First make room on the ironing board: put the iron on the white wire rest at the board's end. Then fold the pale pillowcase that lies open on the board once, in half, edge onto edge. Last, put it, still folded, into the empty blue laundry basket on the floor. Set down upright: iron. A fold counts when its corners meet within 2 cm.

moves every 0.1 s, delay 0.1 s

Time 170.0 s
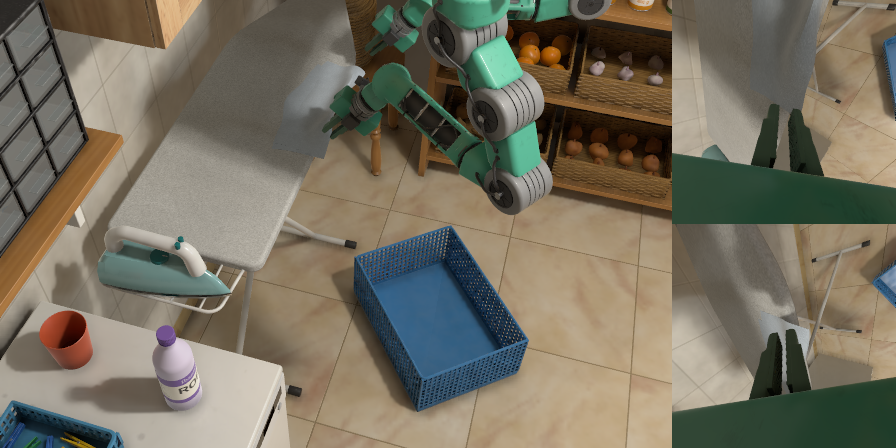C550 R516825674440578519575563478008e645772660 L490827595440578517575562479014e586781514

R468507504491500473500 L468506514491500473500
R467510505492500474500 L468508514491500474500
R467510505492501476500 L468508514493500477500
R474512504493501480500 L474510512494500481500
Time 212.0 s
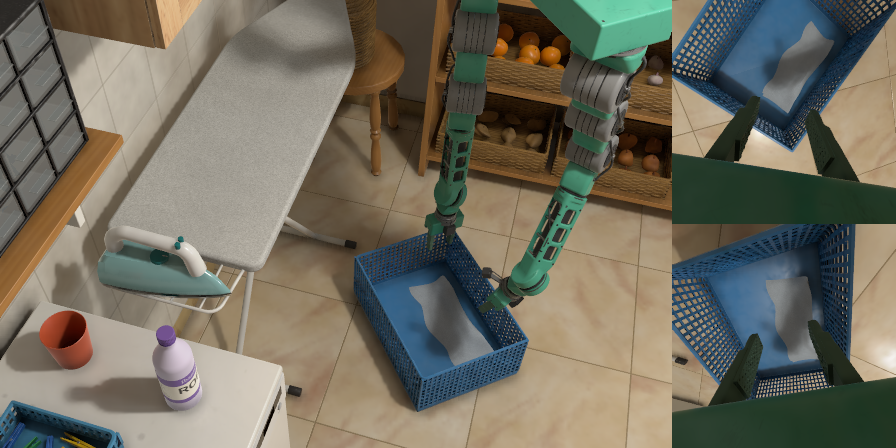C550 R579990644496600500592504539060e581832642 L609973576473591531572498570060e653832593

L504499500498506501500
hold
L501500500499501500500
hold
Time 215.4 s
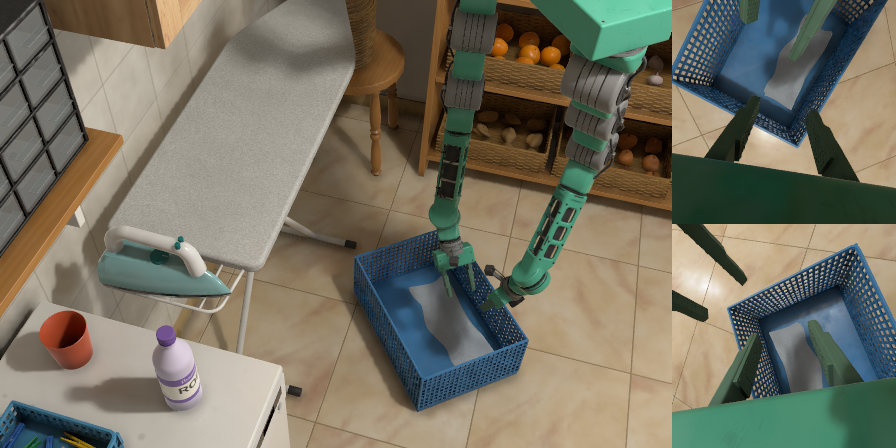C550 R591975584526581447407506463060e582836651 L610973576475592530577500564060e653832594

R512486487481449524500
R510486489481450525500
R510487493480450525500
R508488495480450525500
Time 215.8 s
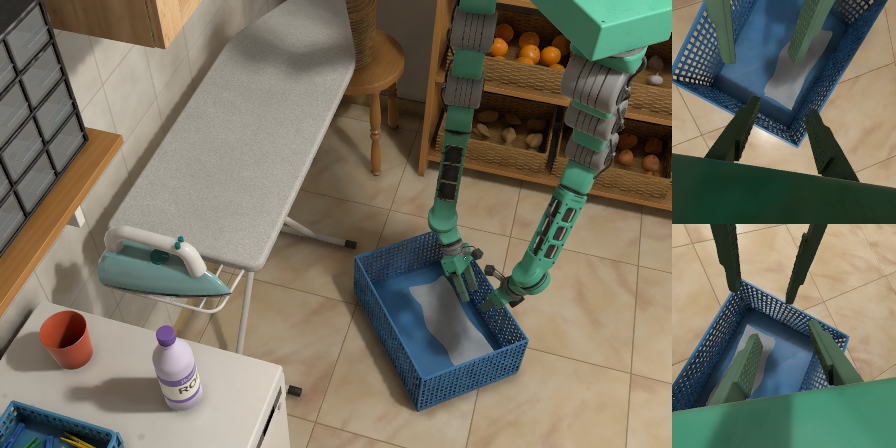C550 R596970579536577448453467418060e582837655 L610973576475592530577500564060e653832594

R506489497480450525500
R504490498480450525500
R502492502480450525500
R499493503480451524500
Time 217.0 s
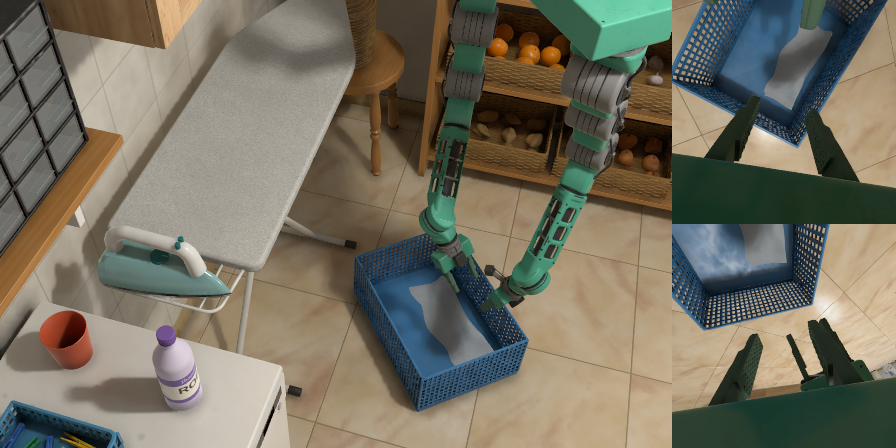C550 R592961583540588476580479556060e584839664 L610973576475592530577500564060e653832594

R481496508493461516500
R480495507493463515500
R479494507495464514500
R479494507497466513500
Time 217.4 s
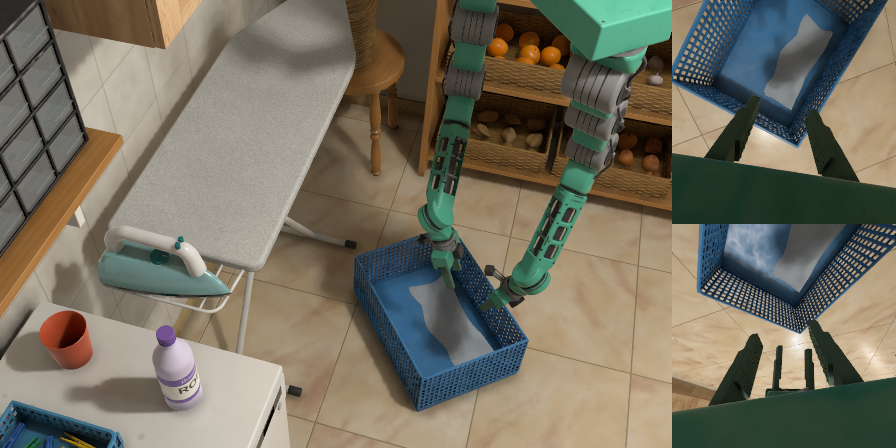C550 R584958586530594486536503593060e584839666 L610972576475592530577500564060e653832594

R479493505497468512500
R479493505498470511500
R481493506500473510500
R482493505500476509500
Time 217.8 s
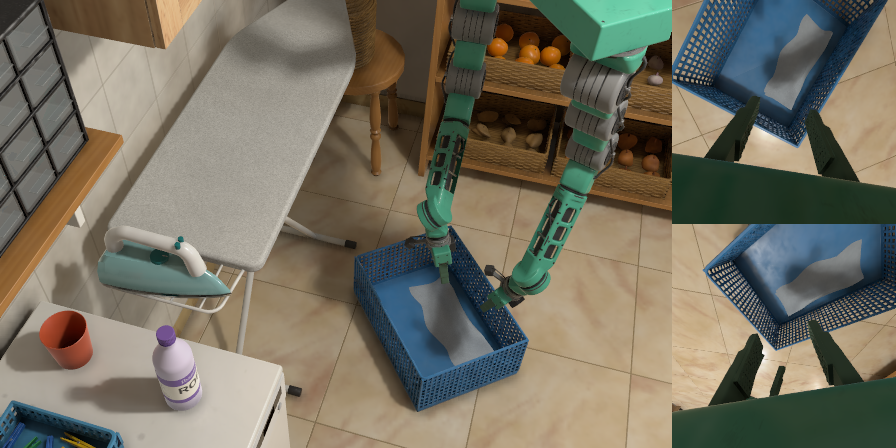C550 R573955589517598493482510598060e584839668 L610973576475592530577500564060e653832594

R483493504500478508500
R484493504501481507500
R486494504502483507500
R488495503501486506500
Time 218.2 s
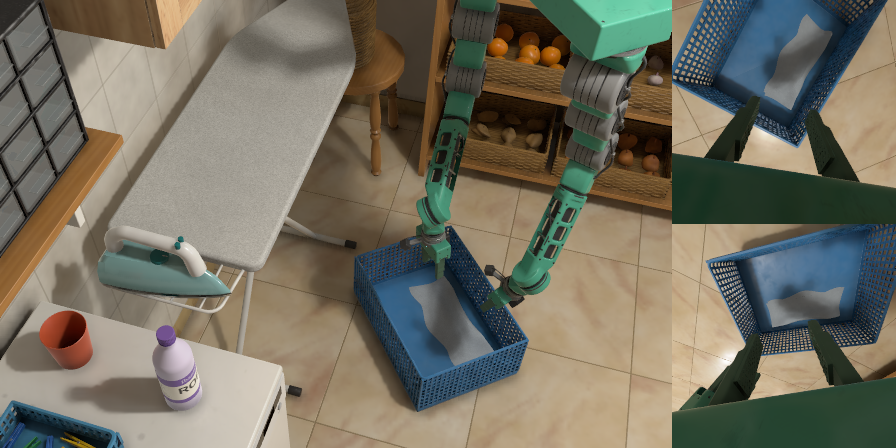C550 R566952590507600498452506588060e585839669 L610973576475592530577500564060e653832594

R491495502501488504500
R492496502501491503500
R494497501501493503500
R496499501501496502500
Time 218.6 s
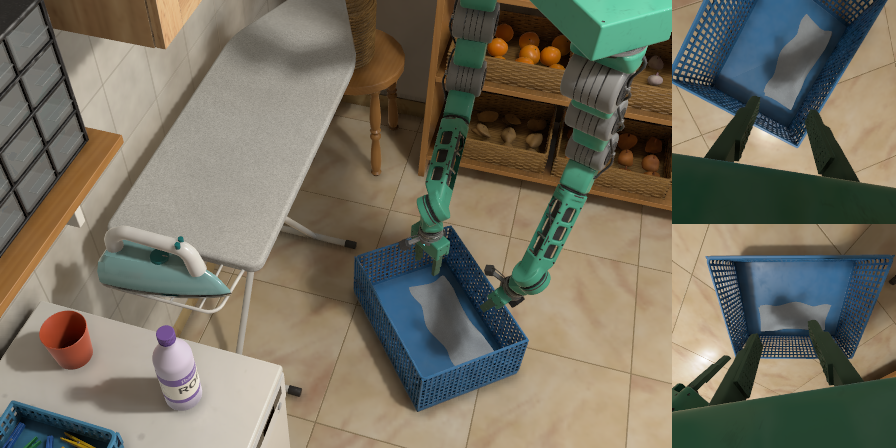C550 R563950591502600499439502579060e585839670 L610973576475592530577500564060e653832594

hold
hold
hold
B501496497
B503486489
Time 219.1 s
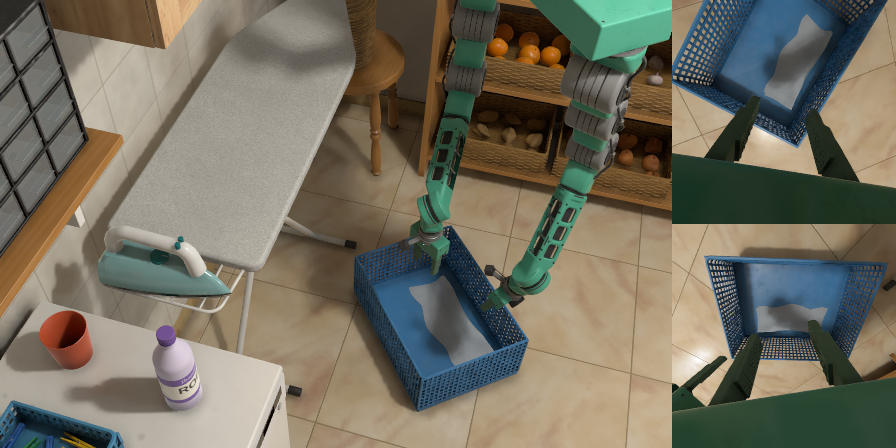C550 R562950591500600500436500577060e585839670 L610972576475592530577500564060e653832594

B505472479
B506459469
B508448461
R499500505 B509441456
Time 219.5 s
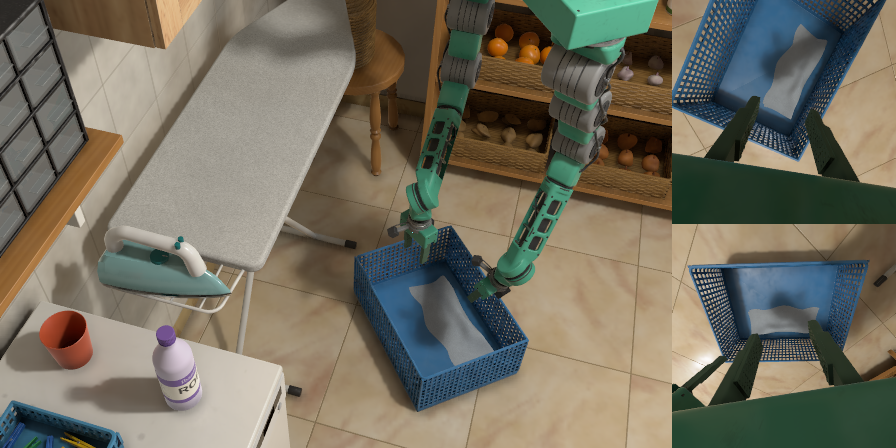C550 R553950606500600500442500581060e582839680 L600972587477592532581500558060e646832601

B509438454
B508441455
B508445457
B507452463
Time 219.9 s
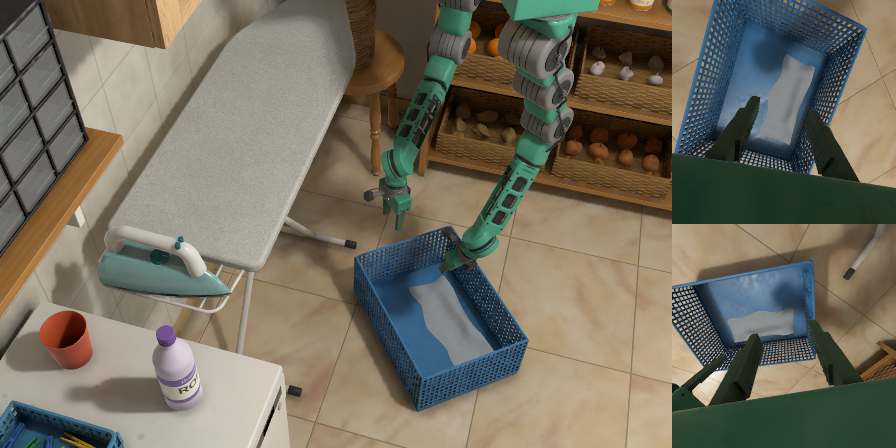C550 R540950633500600500452500588060e578839705 L584973609481592535587500548060e630832618

B506463472
B504477482
B501491493
hold
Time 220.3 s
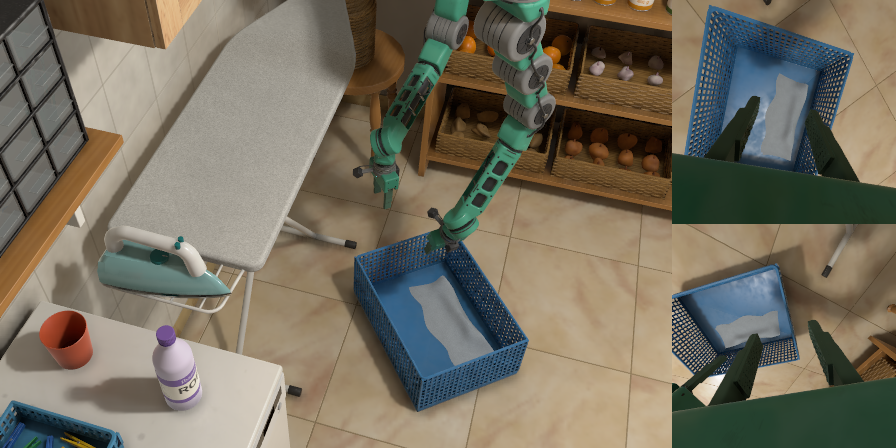C550 R532950656500600500460500592060e577839723 L574973628484592536592500540060e621832631

hold
hold
hold
hold
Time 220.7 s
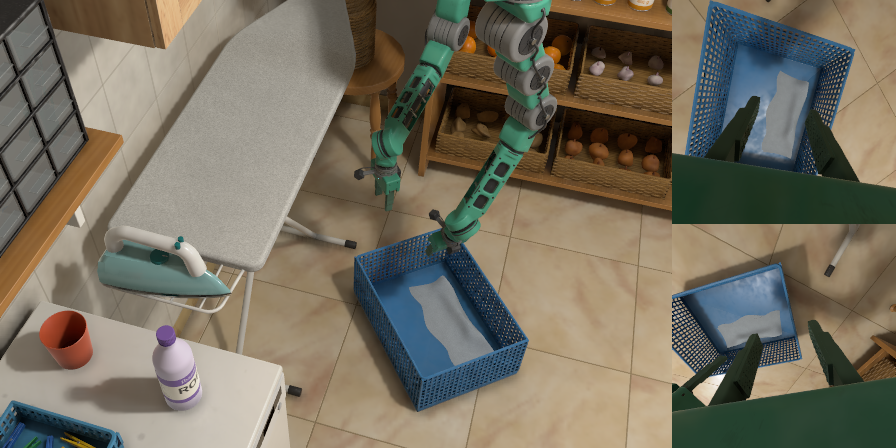C550 R533950653500600500460500592060e577839723 L575972626484592536591500540060e621832631

hold
hold
hold
hold
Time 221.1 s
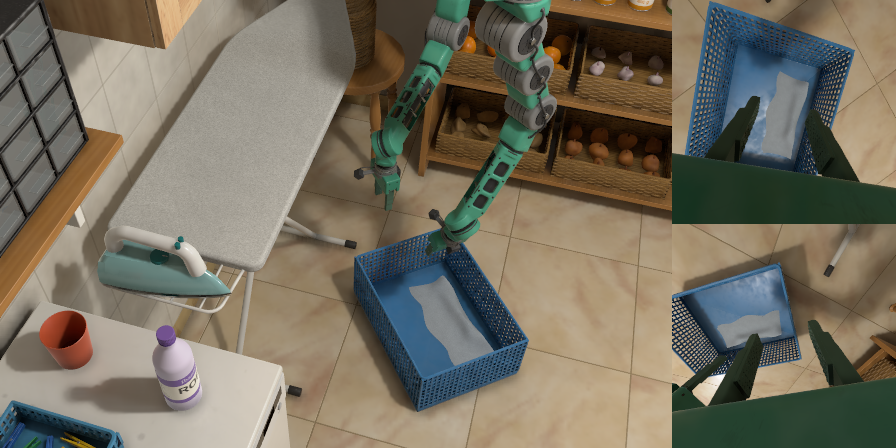C550 R533950653500600500460500592060e577839723 L575972626484592536592500540060e621832631

R500501500 L500501500
R500505500e500505500 L500505500e500505500
R500511500e500511500 L500511500e501511500
R500516500e500517501 L500516500e501517501
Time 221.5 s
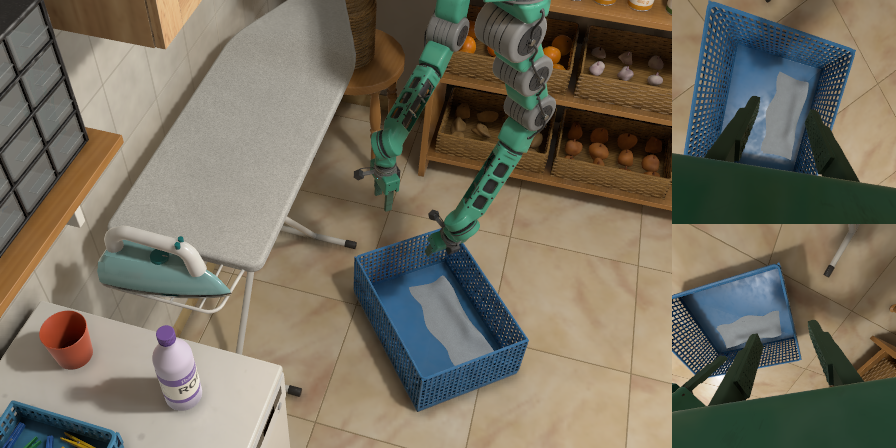C550 R533952654500600500460500592060e577840723 L575974626484592536592500540060e621832631

R500520500e500521500 L500520500e500520500
R500525500e499521498 L500525500e497523498
R500526499e498521498 L500526500e496523497
R500524500e499521499 L500524500e498522499
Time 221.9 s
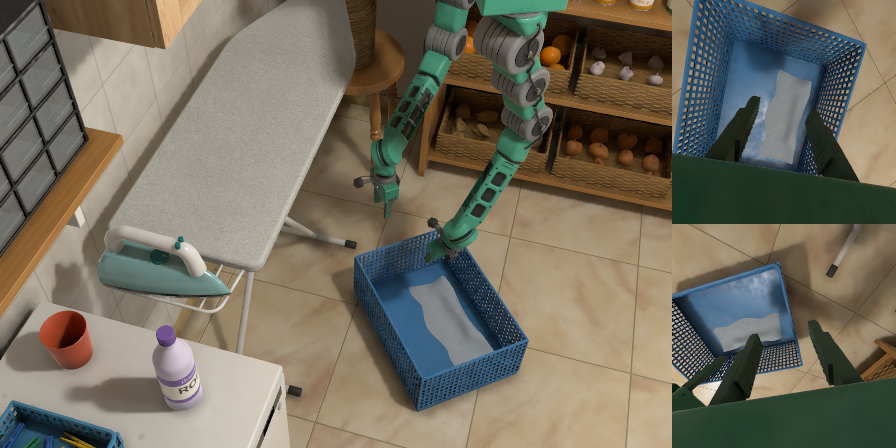C550 R533960654500600500460500592060e576848722 L575982626484592536592500540060e621841631

R499520499e500521500 L501521500e501520500
R501521502e501521501 L500520500e500521500
R500521500e500521500 L500521500e500521500
R500522500e500521500 L500522500e500522500
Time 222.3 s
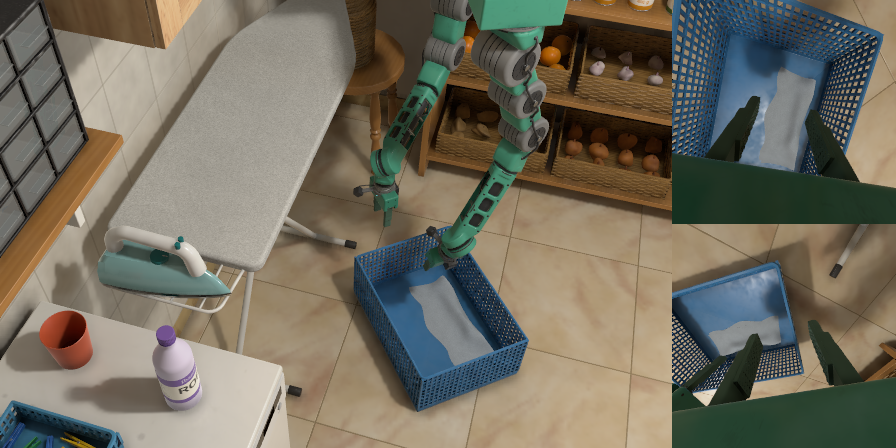C550 R533970654500600500460500592060e576857722 L575993626484592536592500540060e620850630

R500522500e500521500 L499522499e500522500
R500522500e500522500 L500522500e500522500
R500522500e500523500 L500522500e500522500
R500521500e500522500 L501521500e501521500
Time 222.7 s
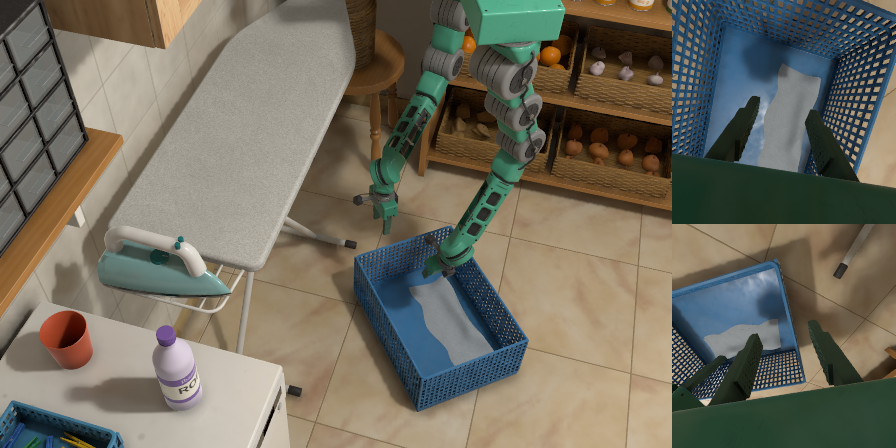C550 R533979654500600500460500592060e576866722 L575999626484592536592500540060e620860630

R500520499e500522500 L500521500e501521500
R500520500e501521501 L500520500e501521501
R500520500e500521501 L500520500e501520501
R500521501e500521500 L500521500e500521500
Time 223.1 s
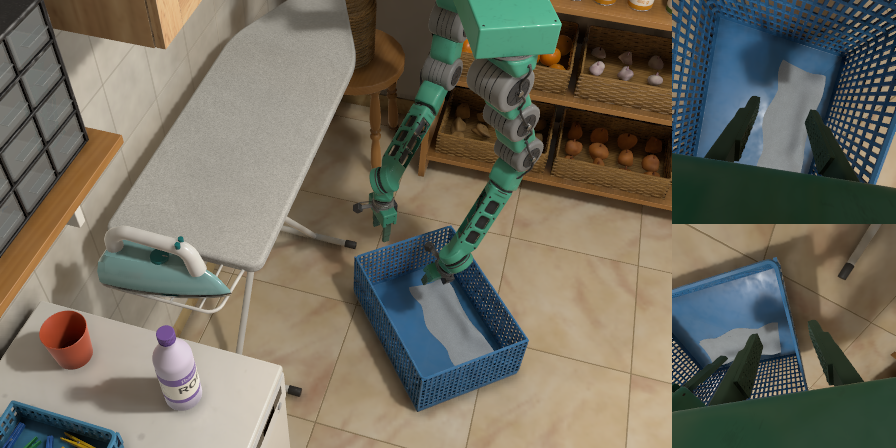C550 R533989654500600500460500592060e576875722 L575999626484592536592500540060e620868630

R499521499e500521500 L500521500e500521499
R500521499e500521500 L500521500e500521500
R500517500e501521502 L500517500e503519502
R501512501e503519504 L500512500e505516504
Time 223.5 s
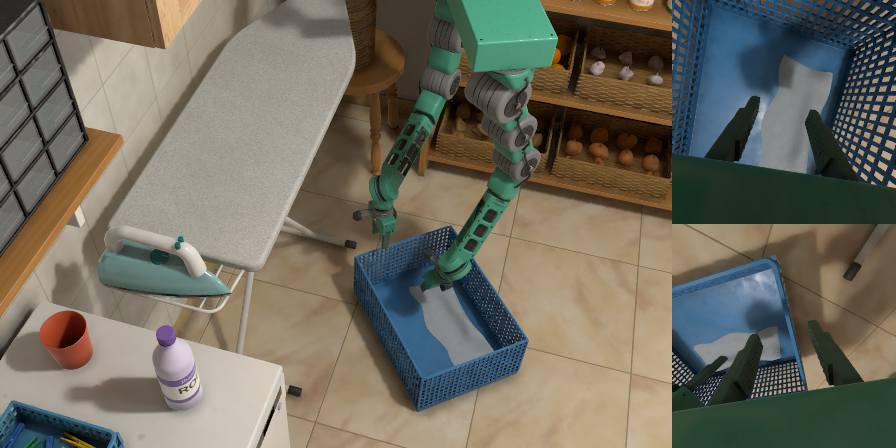C550 R533998653500600500460500592060e576884722 L575999626484592536592500540060e620877630

R500506501e501511502 L501506501e504509503
hold
hold
hold
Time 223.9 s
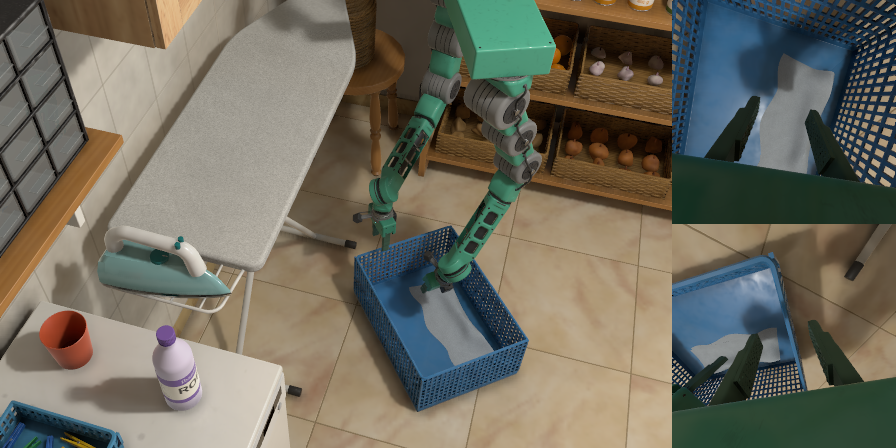C550 R533999654500600500460500592060e577889723 L575999626484592536591500540060e622882632

hold
R501501500500500500484 L500501500500500500469
R501506501
R500512501500500500474 L500500500500500500460
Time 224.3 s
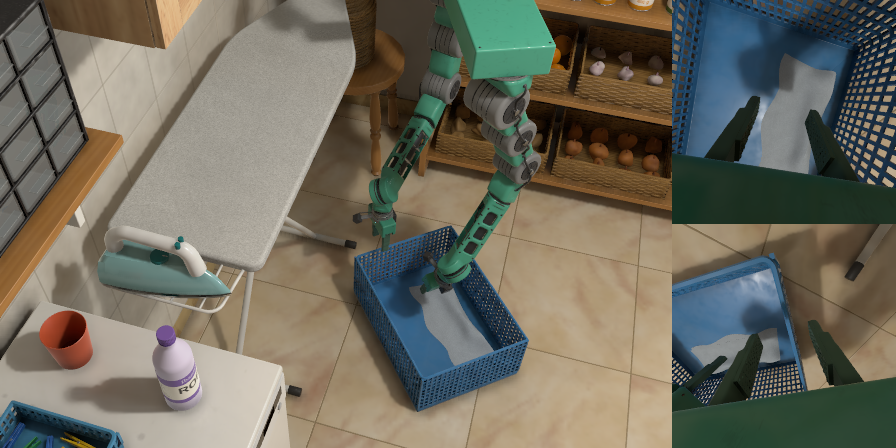C550 R533999654500600500460500592060e577889723 L575999626484592536592500540060e621882631

R499521501 L500500500500500500460
R499529501500500500469 L500500500500500500460
R500533502 L500500499500500500460
R499532501 L500500500500500500464
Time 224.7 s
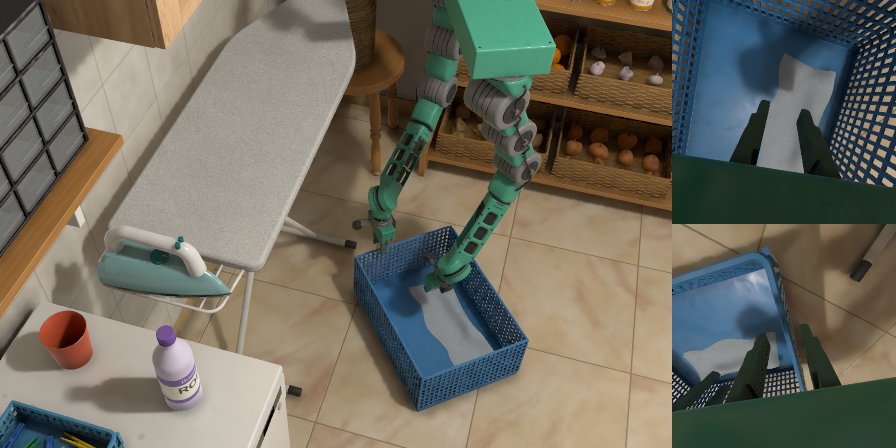C550 R533999654500600501460500592034e574889718 L575999626484592536592500540032e621882631

R500526501 L499500500
R500518501
R500511500
R500507501
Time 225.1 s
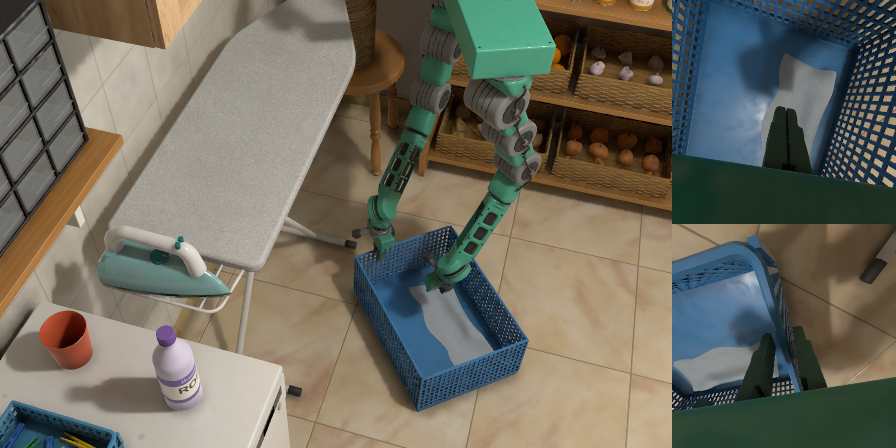C550 R533999655500600500460500592025e567887708 L575999626484592536592500540000e622882631

R500503500
hold
hold
R500500500500500500475
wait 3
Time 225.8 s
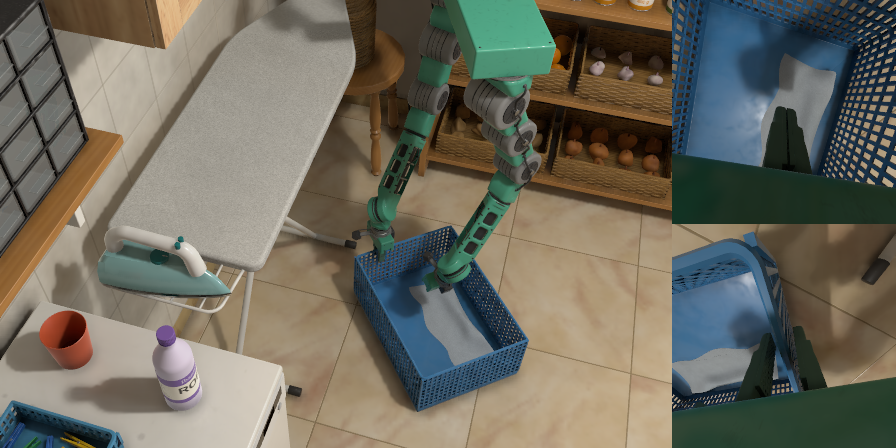C550 R532999655500600500460500592025e566886706 L575999626484592536592500540000e621882631

hold
hold
hold
hold
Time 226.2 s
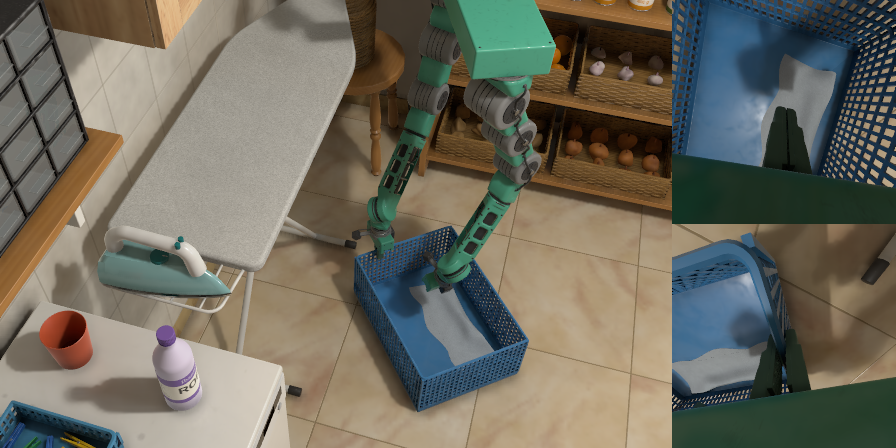C550 R532999655500600500460500592005e566886706 L575999626484592536592500540000e621882631

hold
R500500500
hold
R501498499
R501494498501500501500
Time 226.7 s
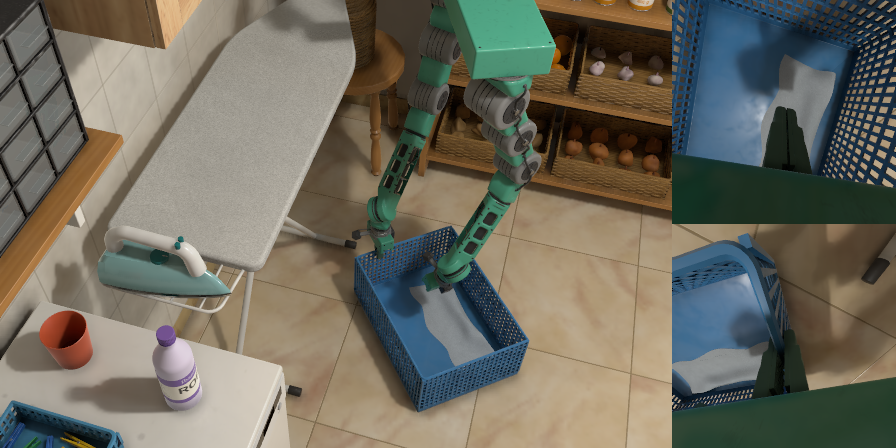C550 R533999655500600500460500592005e566886706 L575999626484592536592500540000e621882631

R501488496502500501500
R502484494503500502500
R502480492504499502500
R502477491505499502500
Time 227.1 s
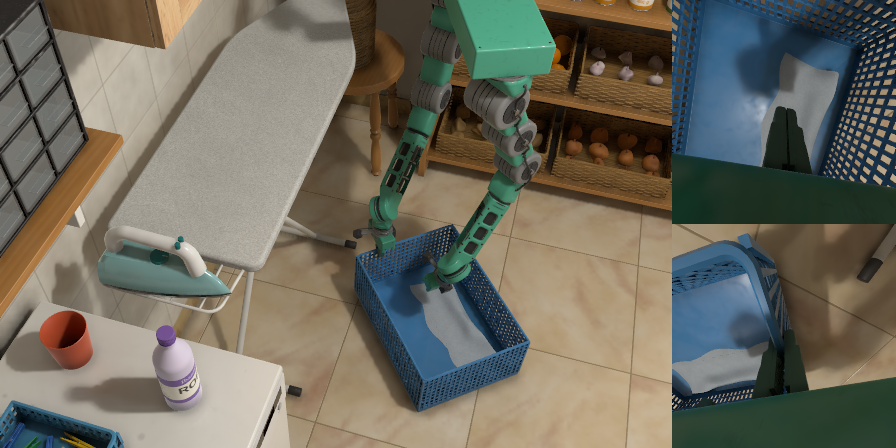C550 R533999654499600503461497592005e568887709 L575999626484592536592500540000e621882631

R503476491505499503500 L500500500
R504477491505500503500 L499500502
R504478491505500502500 L498501506
R504478490504500502500 L496502509
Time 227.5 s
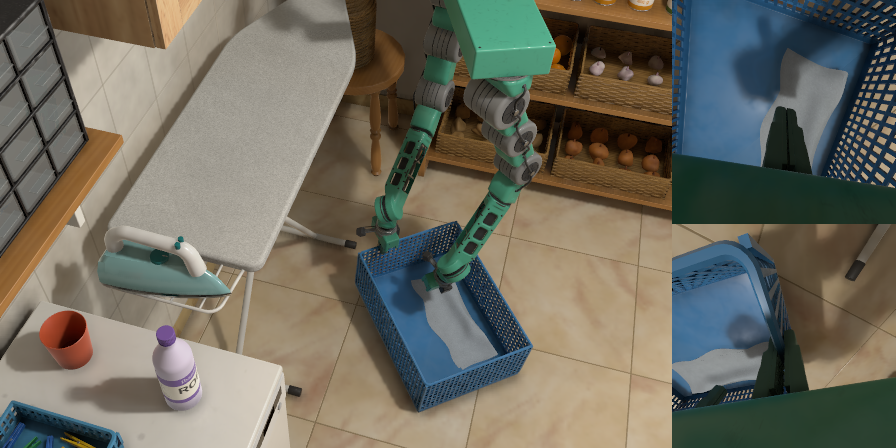C550 R534999651496599510461490591005e571888711 L575999626484592536592500540000e622882630

R503480490504499502500 L495502511
R502482490504499502500 L494502513
R502483491503499502500 L494503514501501500500
R503482491503500502500 L492504516
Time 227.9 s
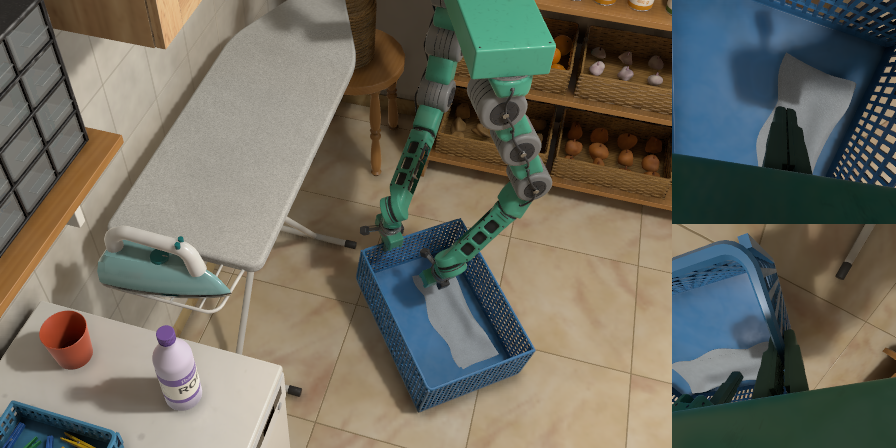C550 R536999647493598517461482590005e572887710 L573999631484592536592500540000e628882614

R503483492503500502500 L492505519
R502484491503499502500 L493505519
R502486492503499502500 L494505517
R501489494 L495504513
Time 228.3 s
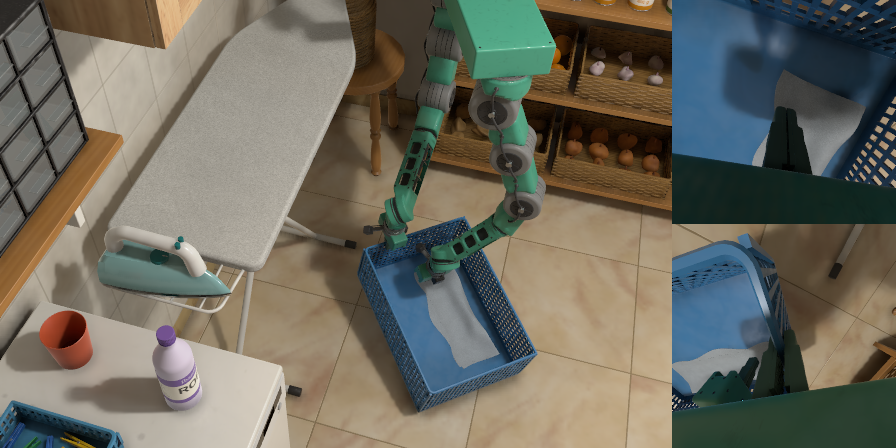C550 R538993643491597522462476589005e572887707 L570999638485592536592500539000e621884599

R501493497501500501500 L498503509
L500501505
hold
hold
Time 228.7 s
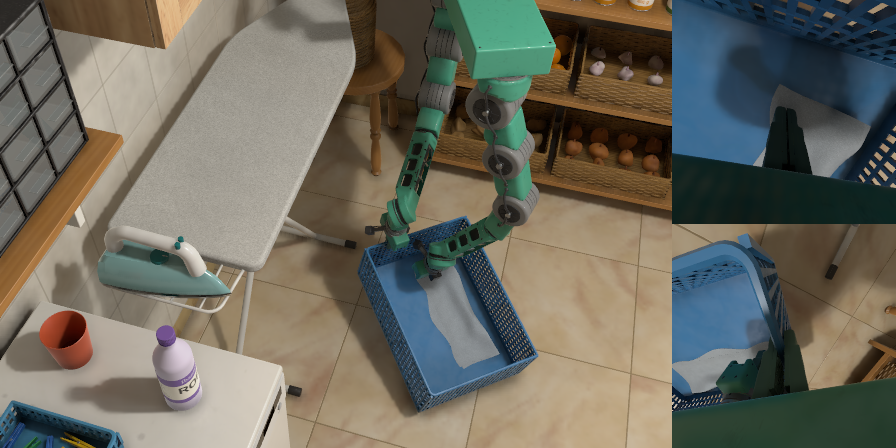C550 R538990642490596525462473589005e572886706 L568999641485592537592500540000e616885596

R500498499500499501500
hold
hold
hold
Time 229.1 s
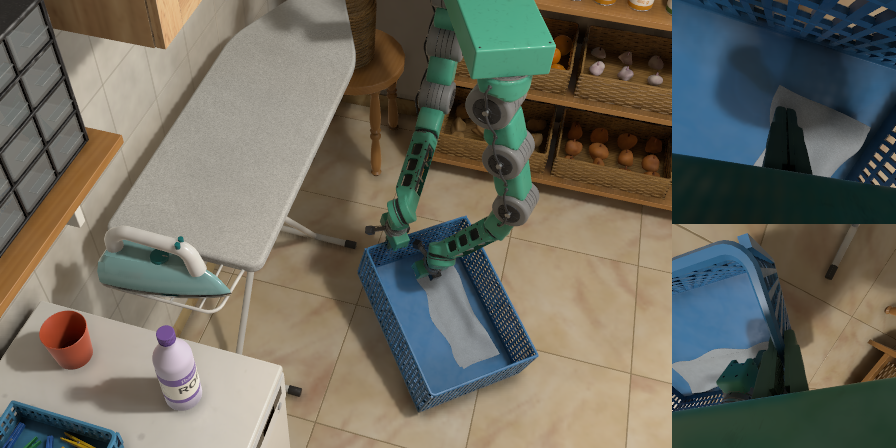C550 R538989641490596525462473588005e572886706 L568999642485592537592500539000e616885596

hold
hold
L501500499
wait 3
L501501501
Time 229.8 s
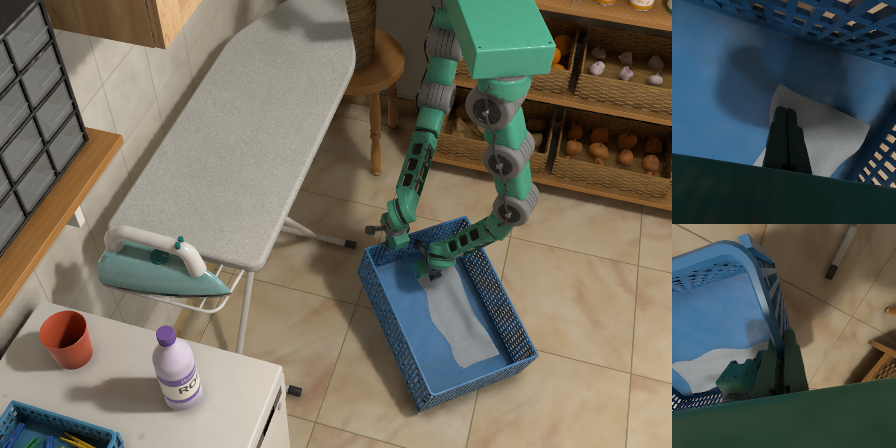C550 R538990642490596525462473588005e572886706 L568999641485592537592500539000e617885596

L502503503
L503505506
L504507509
L506508510
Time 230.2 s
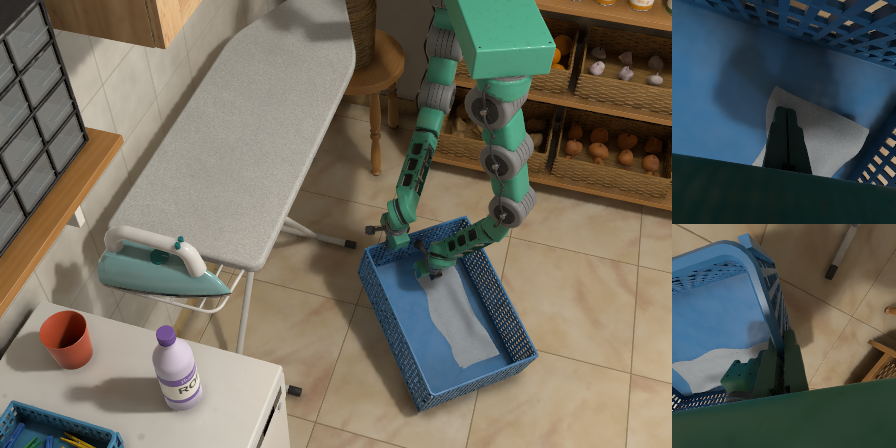C550 R538990641490596525462473588005e572886706 L569999643484592537592500539000e614886595

L505508511
L504508509
L503507506
L502505503
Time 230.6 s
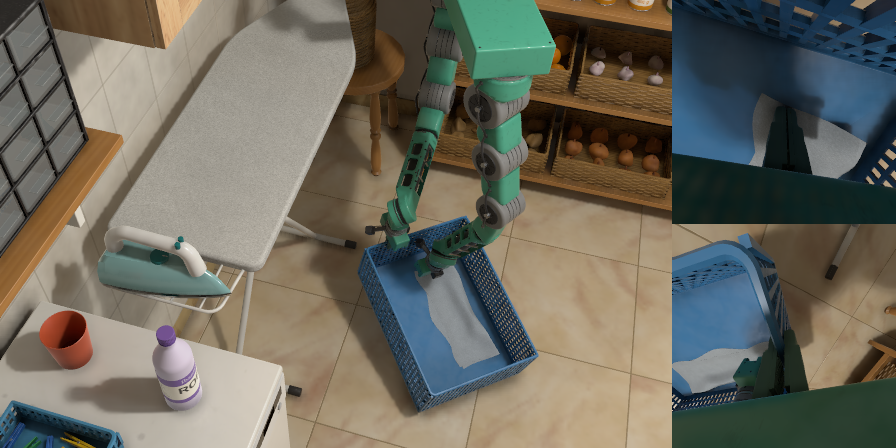C550 R538990641490596525462473588005e572886706 L571999647484592537592500539000e607887595

L500504501
L500503501
L500503501
hold
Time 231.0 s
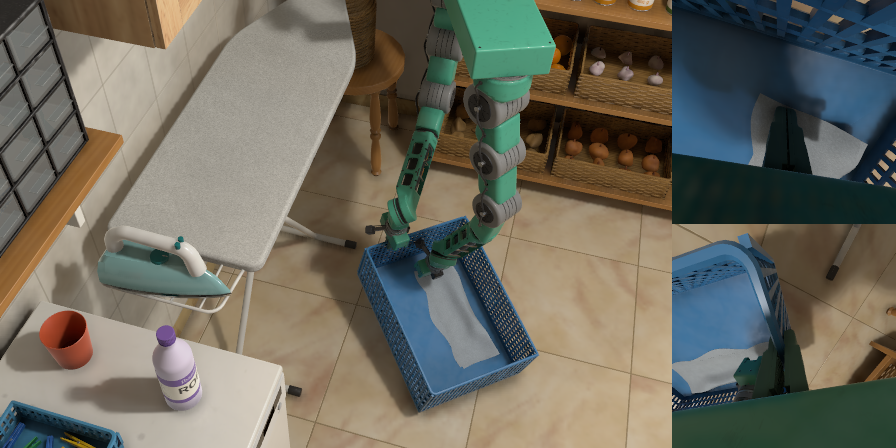C550 R538990642489597524462474589005e573886707 L571999647484592537592500539000e605888596

hold
L501501502
hold
hold
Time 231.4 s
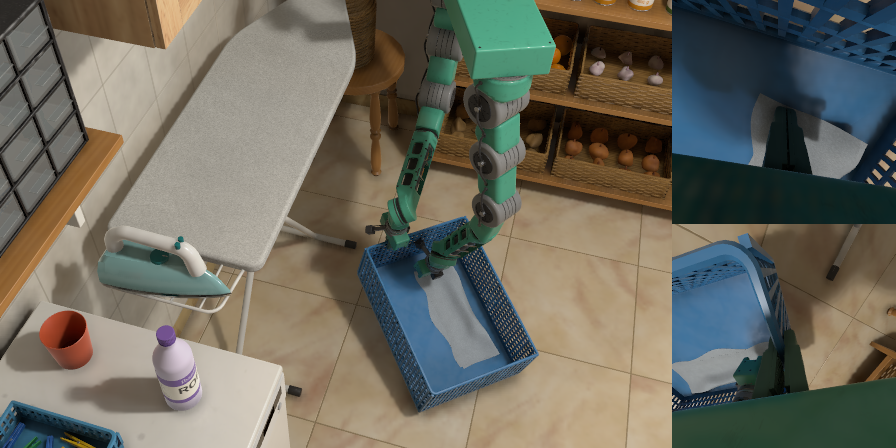C550 R538990642489597523462474589005e573887707 L571999647484592536592500540000e604888597

L502501502
L503501502
L504501502
L506500502
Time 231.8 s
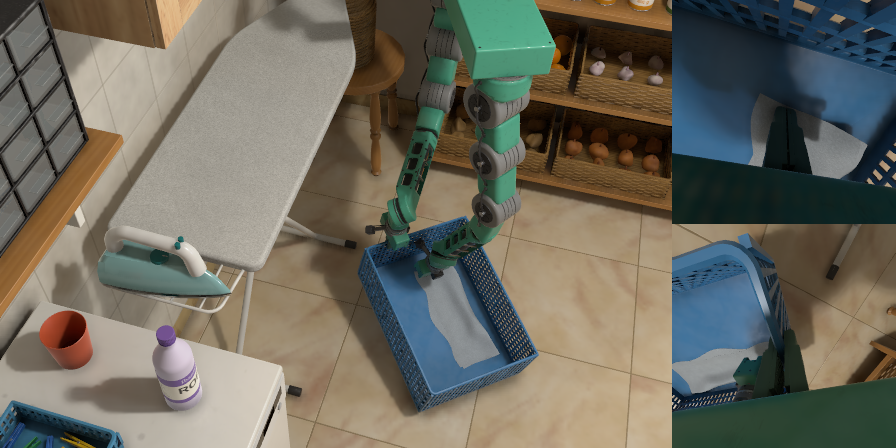C550 R538991642490597524462474589005e573886707 L571999647484592536592500540000e604888597

L507501502
L508501502
L508501502
R499496498 L508501502
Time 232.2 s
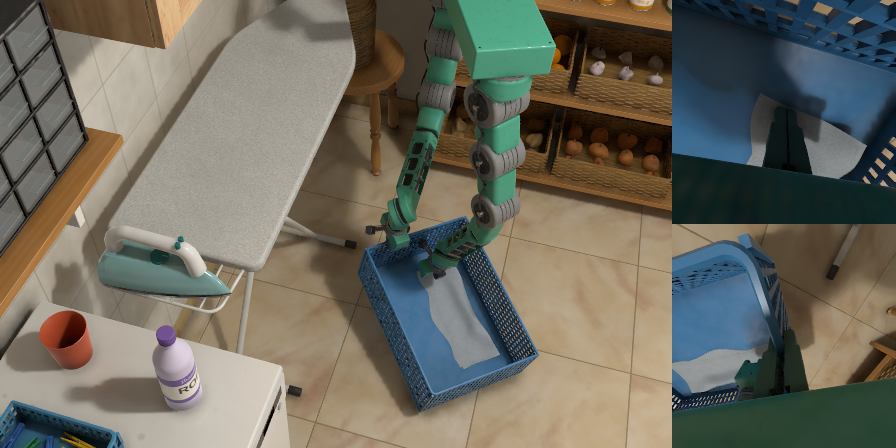C550 R539990642490597524462474589005e573886707 L573999648484592537592500539000e603888595

L507502501
L507502501e492500501
R499496499501500501500 L506501502e492499502
Re499502498 L504501502e494498503
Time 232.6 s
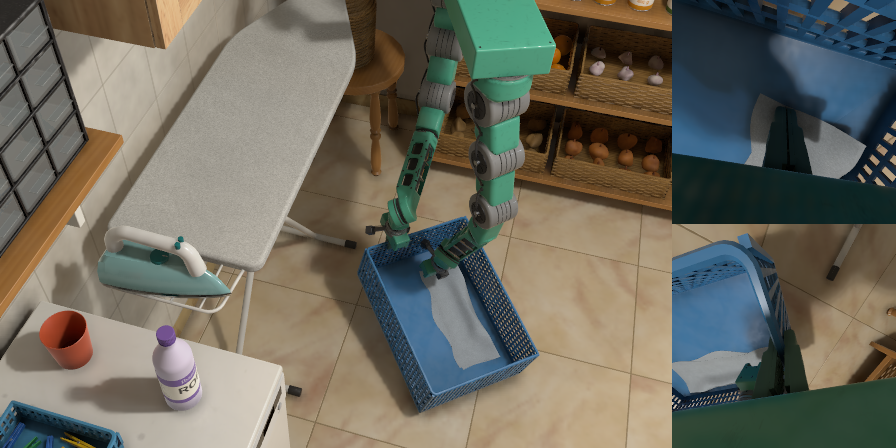C550 R538990642489597523461474589005e572886707 L575999648484592537592500539000e602888594

Le496500502
L501501501
hold
hold
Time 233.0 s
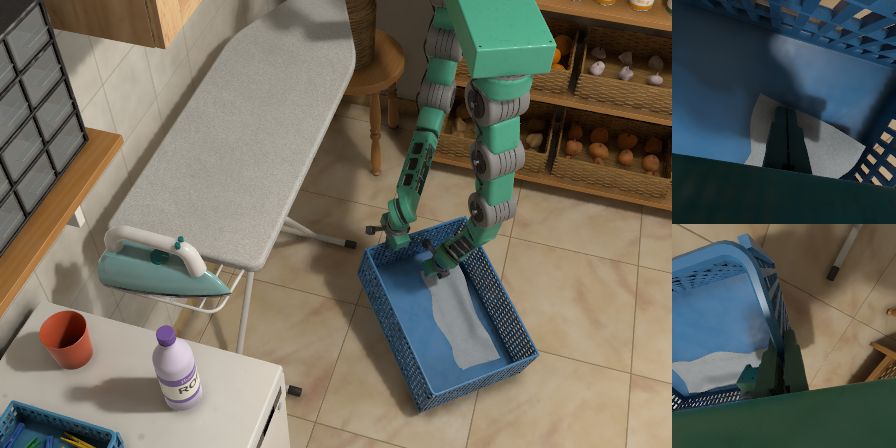C550 R538990641489597523461474588005e572886707 L576999648484592537592500539000e601887594

hold
L501500501
L500498500
L499496497
L498494494
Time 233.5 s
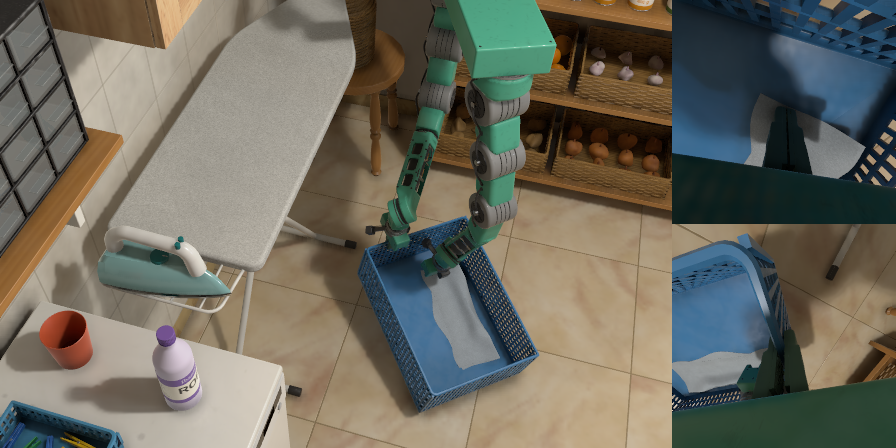C550 R538990641489596524462474588005e572886706 L576999648485592537592500539000e601887594

L495494492
L493494491
L491495491
L489496491
